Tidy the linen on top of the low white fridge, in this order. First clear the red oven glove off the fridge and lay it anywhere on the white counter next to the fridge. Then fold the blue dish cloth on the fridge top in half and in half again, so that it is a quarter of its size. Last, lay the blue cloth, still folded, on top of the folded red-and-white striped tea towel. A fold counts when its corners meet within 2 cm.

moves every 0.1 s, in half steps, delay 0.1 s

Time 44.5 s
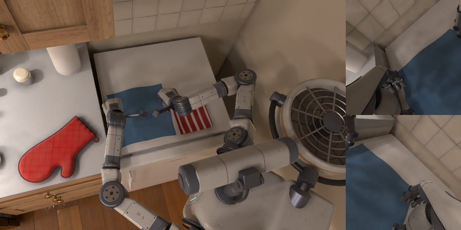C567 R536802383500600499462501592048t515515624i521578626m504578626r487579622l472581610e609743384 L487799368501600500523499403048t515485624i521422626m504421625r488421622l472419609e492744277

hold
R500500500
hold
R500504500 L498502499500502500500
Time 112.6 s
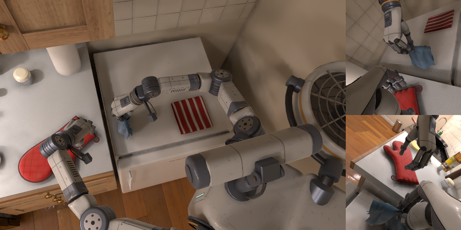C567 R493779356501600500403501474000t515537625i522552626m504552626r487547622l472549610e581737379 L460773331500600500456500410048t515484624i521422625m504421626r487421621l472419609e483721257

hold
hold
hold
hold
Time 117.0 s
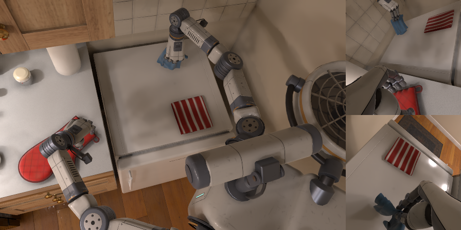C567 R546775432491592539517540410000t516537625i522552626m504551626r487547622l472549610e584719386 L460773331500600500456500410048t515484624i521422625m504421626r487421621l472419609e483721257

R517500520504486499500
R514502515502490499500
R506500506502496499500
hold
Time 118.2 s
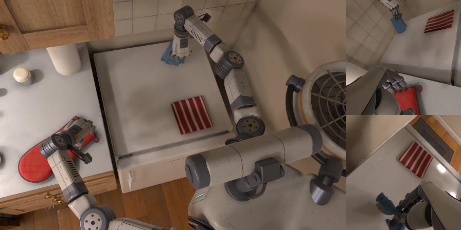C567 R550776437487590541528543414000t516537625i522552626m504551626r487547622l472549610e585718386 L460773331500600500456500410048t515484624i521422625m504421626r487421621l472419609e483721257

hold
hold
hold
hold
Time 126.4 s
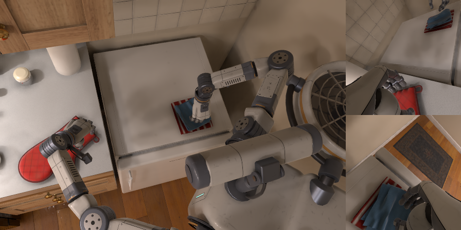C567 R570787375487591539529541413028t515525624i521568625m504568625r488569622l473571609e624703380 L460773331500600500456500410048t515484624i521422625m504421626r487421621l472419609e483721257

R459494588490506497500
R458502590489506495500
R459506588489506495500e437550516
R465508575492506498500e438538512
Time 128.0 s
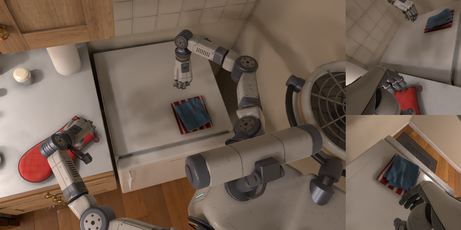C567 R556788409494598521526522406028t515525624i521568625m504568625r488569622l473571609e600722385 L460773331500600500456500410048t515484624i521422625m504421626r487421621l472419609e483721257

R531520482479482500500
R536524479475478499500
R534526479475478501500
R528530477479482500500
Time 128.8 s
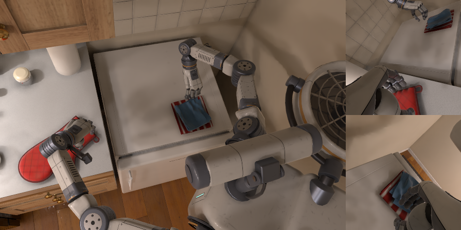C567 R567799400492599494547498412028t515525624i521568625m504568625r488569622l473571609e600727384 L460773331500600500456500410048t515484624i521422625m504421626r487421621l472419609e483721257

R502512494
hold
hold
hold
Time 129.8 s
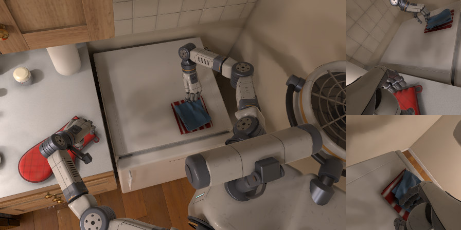C567 R567803398492599494547498412028t515525624i521568625m504568625r488569622l473571609e600729383 L460773331500600500456500410048t515484624i521422625m504421626r487421621l472419609e483721257

R500506500
R500506500
R500506500
R500506500
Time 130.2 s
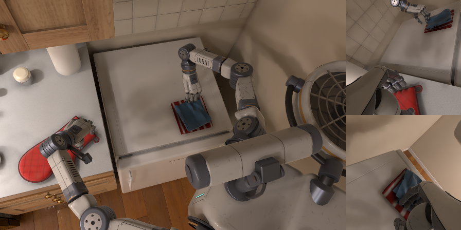C567 R567805398492599494547498412028t515525624i521568625m504568625r488569622l473571609e599730383 L460773331500600500456500410048t515484624i521422625m504421626r487421621l472419609e483721257

R500500500
hold
hold
hold
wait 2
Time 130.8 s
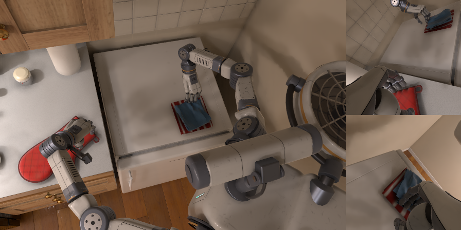C567 R567805398492599494547498412028t515525624i521568625m504568625r488569622l473571609e599730383 L460773331500600500456500410048t515484624i521422625m504421626r487421621l472419609e483721257

R504500501
R506500502
R508500500
R508500500
R508500502i500501501
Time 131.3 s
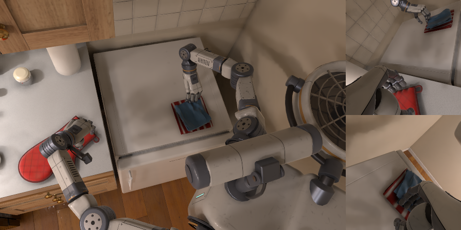C567 R568805399492599494547498412028t515525624i521568625m504568625r488569622l473571609e600729383 L460773331500600500456500410048t515484624i521422625m504421626r487421621l472419609e483721257

R506500502
hold
R502502501
hold
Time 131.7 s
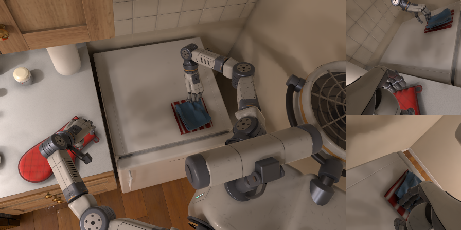C567 R569805399492599494547498412028t515525624i521568626m504568625r488569622l473571609e601729383 L460773331500600500456500410048t515484624i521422625m504421626r487421621l472419609e483721257

hold
R503502497
R507502496
R507502496i500501500
R507502496
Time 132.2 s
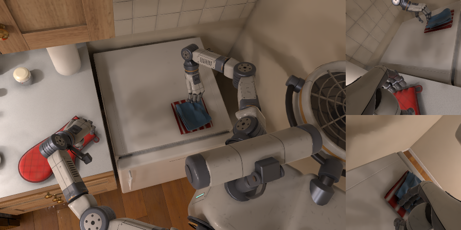C567 R570805398492599494547498412028t515525624i521567626m504568625r488569622l473571609e602729383 L460773331500600500456500410048t515484624i521422625m504421626r487421621l472419609e483721257

Ri501502500
hold
Ri501503500
hold
R500500500
R500496500
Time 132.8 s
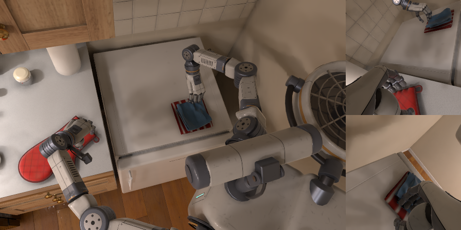C567 R571805398492599494547498412028t515525624i521568625m504568625r488569622l473571609e603728383 L460773331500600500456500410048t515484624i521422625m504421626r487421621l472419609e483721257

R500494500
R501496504
R502500509i499499500
R500504506
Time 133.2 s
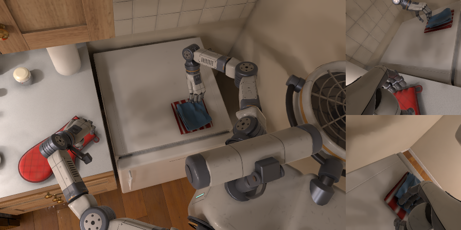C567 R571804398492599494547498412029t515525624i522570625m504568625r488569622l473571609e603728383 L460773331500600500456500410048t515484624i521422625m504421626r487421621l472419609e483721257

R499506502
hold
hold
R504500501
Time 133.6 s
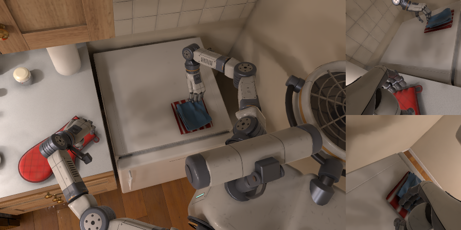C567 R571805399492599494547498412028t515525624i521569625m504568625r488569622l473571609e602729383 L460773331500600500456500410048t515484624i521422625m504421626r487421621l472419609e483721257

R506502502
R508502502
R508500502i501500500
R506500502
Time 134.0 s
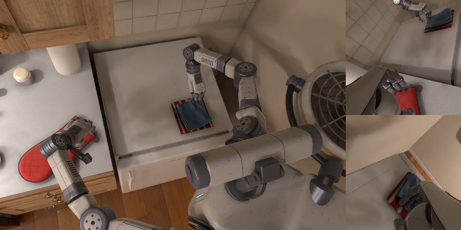C567 R572805399492599494547498412028t515525624i520568625m504568625r488569622l473571609e603728383 L460773331500600500456500410048t515484624i521422625m504421626r487421621l472419609e483721257

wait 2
R500502500
hold
R502502501i500500501
R504502501
R506502502i500501501
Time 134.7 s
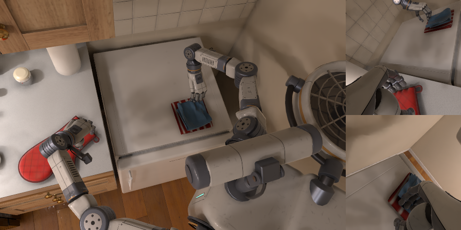C567 R573805399492599494547498412028t515525624i521568625m504568625r488569622l473571609e603728383 L460773331500600500456500410048t515484624i521422625m504421626r487421621l472419609e483721257

R506504500
hold
R504504501
Ri500503500
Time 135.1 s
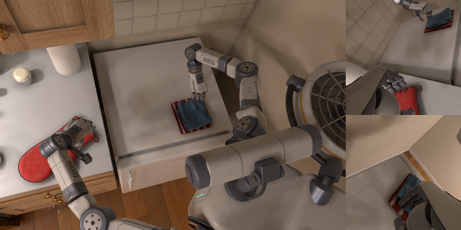C567 R574805399492599494547498412027t515525624i521566626m504568625r488569622l473571609e604728383 L460773331500600500456500410048t515484624i521422625m504421626r487421621l472419609e483721257

hold
Ri500503500
R502502499
R503502497i501503500
hold
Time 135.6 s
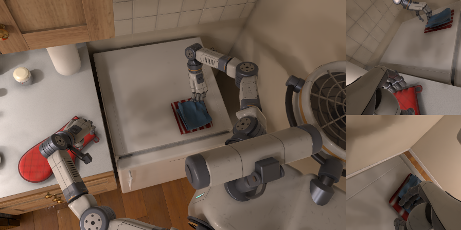C567 R574805400492599494547498412028t515525624i521567625m504568625r488569622l473571609e604728383 L460773331500600500456500410048t515484624i521422625m504421626r487421621l472419609e483721257

R501500496i501503501
R501500496
Ri500502501
hold
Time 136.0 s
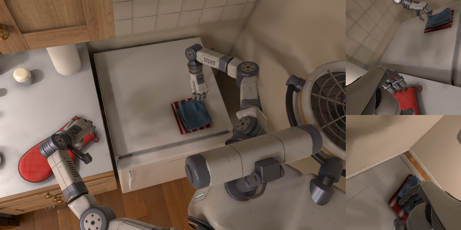C567 R574805399492599494547498412028t515525624i521569625m504568625r488569622l473571609e605727383 L460773331500600500456500410048t515484624i521422625m504421626r487421621l472419609e483721257

hold
R500500500
R500498500
R498498499
R496498499i500499500
R492498500
R488498498i500498499
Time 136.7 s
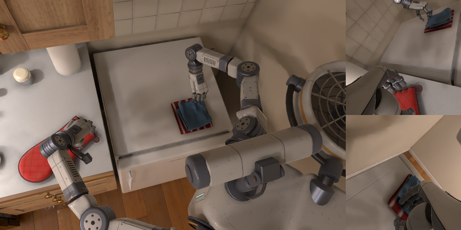C567 R574804399492599494547498412029t515525624i521570626m504568625r488569622l473571609e605727383 L460773331500600500456500410048t515484624i521422625m504421626r487421621l472419609e483721257

hold
hold
hold
R498500499
R497498497
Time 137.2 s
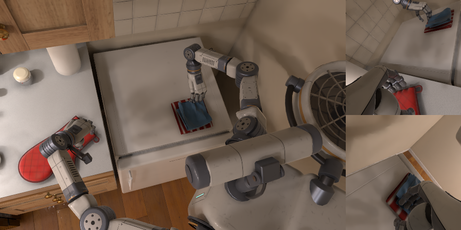C567 R573804399492599494547498412028t515525624i521568625m504568625r488569622l473571609e604728383 L460773331500600500456500410048t515484624i521422625m504421626r487421621l472419609e483721257

R493498496
R493500496
R490500497
R490500497
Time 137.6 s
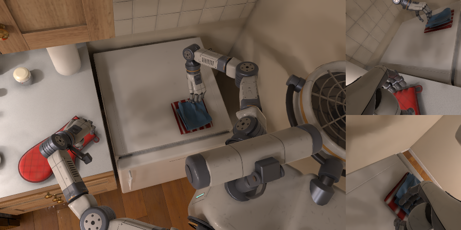C567 R572804398492599494547498412028t515525624i521568625m504568625r488569622l473571609e604728383 L460773331500600500456500410048t515484624i521422625m504421626r487421621l472419609e483721257

hold
hold
hold
R499490502t500488500i500512500m500512500r500512500l500511500
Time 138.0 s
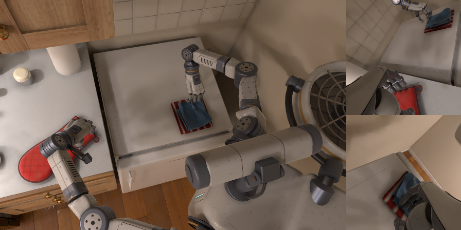C567 R570804397492599494547498412028t515525624i521568625m504568625r488569622l473571609e603728383 L460773331500600500456500410048t515484624i521422625m504421626r487421621l472419609e483721257

R499478504
R496466507l500509500
R490460512502502501500
R478464518510510501500
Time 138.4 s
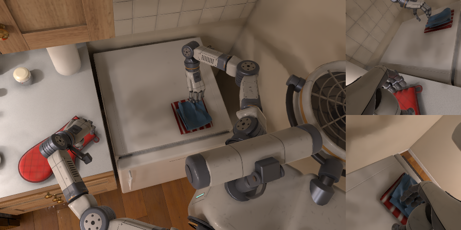C567 R570798399492599494546498411051t515514624i521580625m504580625r487580622l473582610e604726383 L460773331500600500456500410048t515484624i521422625m504421626r487421621l472419609e483721257

R466470523519518499500
R458472527523522499500
R455474530525522499500
R458478527521520500500
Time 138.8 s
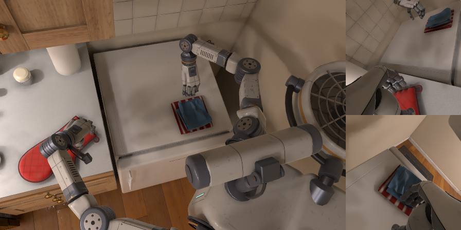C567 R562791405492599509534512407052t515513624i521580625m504580625r487581622l473582610e603724384 L460773331500600500456500410048t515484624i521422625m504421626r487421621l472419609e483721257

R466482521516516501500
R476486516515512500500
R482490511510508501500
R490496505
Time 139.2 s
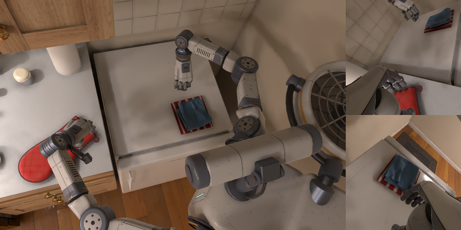C567 R555788409494597522524523406052t515513624i521580625m504580625r487581622l473582610e601723385 L460773331500600500456500410048t515484624i521422625m504421626r487421621l472419609e483721257

hold
hold
hold
R501500496500508500500t500512500i500488500m500488500r500488500l500490500
R500500492498516501500t500505500i500498500m500499500r500494500l500494500
